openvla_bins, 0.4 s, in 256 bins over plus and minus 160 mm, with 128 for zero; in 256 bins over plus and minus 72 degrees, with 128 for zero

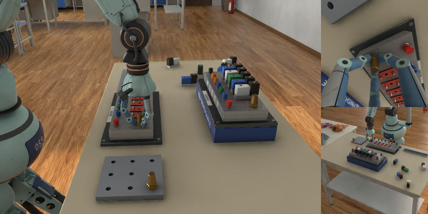R -58 39 855, 1 90 44, -58 -35 73, 16, tips 0 -17 146, 14 8 147, -13 8 146. Base. Camera 1294, -2 -90 -44

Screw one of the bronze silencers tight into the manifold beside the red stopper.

128 127 128 129 192 159 3 128 129 127 126 126 126 130 126 127 128 128 128
